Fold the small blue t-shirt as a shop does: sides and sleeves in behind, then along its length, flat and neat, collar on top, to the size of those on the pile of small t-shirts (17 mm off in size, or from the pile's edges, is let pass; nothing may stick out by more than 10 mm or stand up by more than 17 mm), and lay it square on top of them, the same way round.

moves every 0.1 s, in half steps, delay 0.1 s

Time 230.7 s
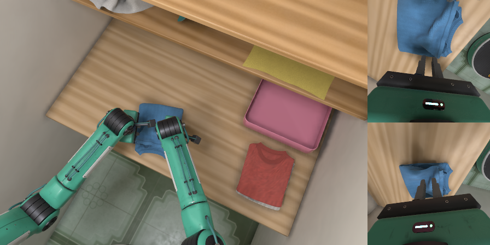C568 R486790351496597525486524404017e512722248 L454789357510597523486525404017e387755276

hold
R499500498 L500500500
R499502498 L500504500
R499506498 L499506498
R499506498 L499506498
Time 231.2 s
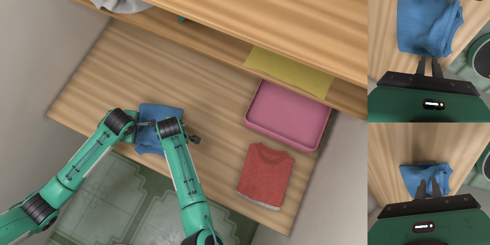C568 R486791352496597525487524404017e512722248 L454790358510597523486525404017e387755276

R499506498 L500506500
R499506498 L502506499
R499504498 L501504497
L499502498
R501498497
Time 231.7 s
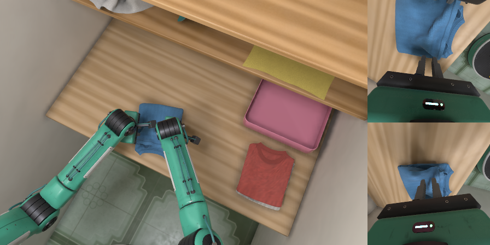C568 R486793352496597525487524404017e511723248 L454792358510597523486525404017e387755276

hold
hold
R502506495497500499500 L497506495496500500500
R506514493493502499500 L495514494492500502500
R506518490491502500500 L495520494492500502500
R506518490492500502500 L494522492494500501500
